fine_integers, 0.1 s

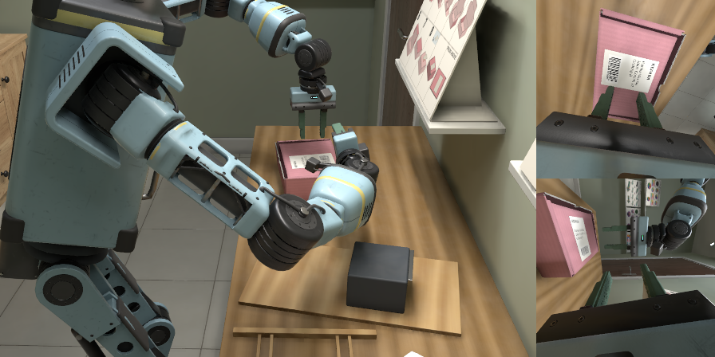R 528 -7 196, 21 98 0, -20 4 98, 50. L 530 171 140, 1 0 -100, -97 22 -1, 41. Base. Camera -10 -1213 770, 26 85 -46, 96 -30 -1
52790,-658,19597,45,20324,19930,5036,53006,17139,13994,-19551,24510,-82,4052,0,0,0

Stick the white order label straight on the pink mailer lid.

52819,-606,19514,58,20337,19930,5036,52054,20747,16494,-19593,24575,9,4856,-2,20,1
